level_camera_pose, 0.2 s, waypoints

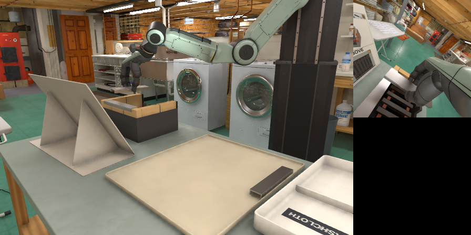R -201 181 1105, -12 99 4, -68 -11 72, 27, tips 19 33 149, 30 79 150, 8 79 150, -13 51 67. Base. Camera 370, 0 28 96, 100 2 0
R450545526488599504432489572027t500500500i500500500m500500500r500500500 B500500500

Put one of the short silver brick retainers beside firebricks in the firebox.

R443546539485599505431486571012t503532488i498482494m499483493
